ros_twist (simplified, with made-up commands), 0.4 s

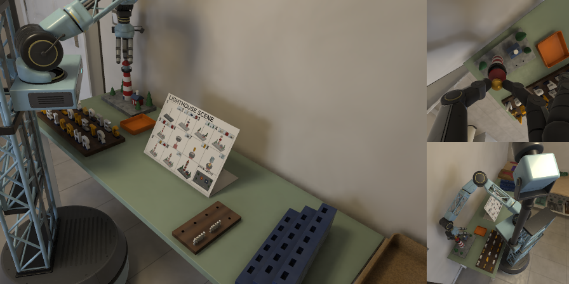R 365 596 283, 0 0 -100, -9 -100 0, 20, tips 0 -25 175, 30 122 160, 0 19 178, -30 121 160. Base. Camera 331 -1312 951, 24 81 -54, 97 -24 8

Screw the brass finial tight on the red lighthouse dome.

twist: {linear: {x: -0.002, y: -0.002, z: 0.001}, angular: {x: 0.00, y: 0.00, z: -1.20}}
gripper: {position: 0.004}
thumb: {thumb_x: 0.000, thumb_y: 0.004, thumb_z: -0.001}
index: {index_x: 0.000, index_y: -0.021, index_z: 0.016}
middle: {middle_x: 0.000, middle_y: -0.004, middle_z: -0.002}
ring: {ring_x: 0.000, ring_y: -0.025, ring_z: 0.017}
cmd_vel: {linear: {x: 0.000, y: 0.000}, angular: {z: 0.000}}
